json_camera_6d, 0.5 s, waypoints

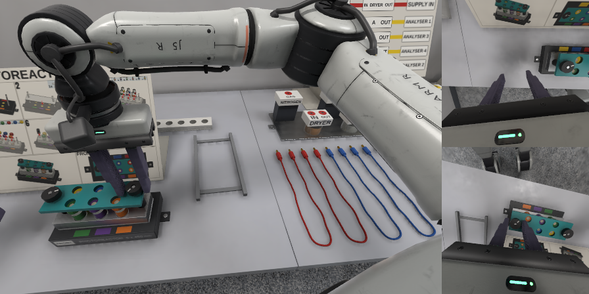R -170 76 397, 0 74 67, -99 10 -11, 37. L -442 128 363, 0 73 68, 97 -18 19, 60. Base. Head -25 43. Camera 449, 0 -74 -68
{"right": {"position": [-0.170, 0.076, 0.397], "rotation": [0.147, 0.668, -0.729, -0.989, 0.096, -0.111], "gripper": 0.037}, "left": {"position": [-0.442, 0.128, 0.363], "rotation": [-0.259, -0.658, 0.708, 0.966, -0.176, 0.190], "gripper": 0.060}, "base": [0.000, 0.000, 0.000], "head": [-0.435, 0.743]}

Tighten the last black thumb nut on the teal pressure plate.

{"right": {"position": [-0.170, 0.076, 0.397], "rotation": [0.929, 0.247, -0.275, -0.370, 0.627, -0.686], "gripper": 0.037}, "left": {"position": [-0.442, 0.128, 0.363], "rotation": [-0.258, -0.658, 0.708, 0.966, -0.175, 0.189], "gripper": 0.060}, "base": [0.000, 0.000, 0.000], "head": [-0.435, 0.743]}
